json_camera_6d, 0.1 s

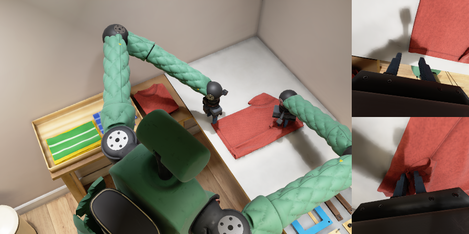R 542 37 1901, 8 58 81, -95 -20 24, 19. L 183 5 1894, 5 60 80, 46 69 -55, 44. Base. Camera 1620, -4 -57 -82
{"right": {"position": [0.542, 0.037, 1.901], "rotation": [-0.298, 0.791, -0.535, -0.951, -0.197, 0.238], "gripper": 0.019}, "left": {"position": [0.183, 0.005, 1.894], "rotation": [0.885, -0.397, 0.246, 0.464, 0.691, -0.554], "gripper": 0.044}, "base": [0.000, 0.000, 0.000]}

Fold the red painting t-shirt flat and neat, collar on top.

{"right": {"position": [0.539, 0.038, 1.903], "rotation": [-0.298, 0.789, -0.538, -0.951, -0.196, 0.238], "gripper": 0.015}, "left": {"position": [0.182, 0.005, 1.894], "rotation": [0.884, -0.396, 0.246, 0.464, 0.691, -0.554], "gripper": 0.044}, "base": [0.000, 0.000, 0.000]}
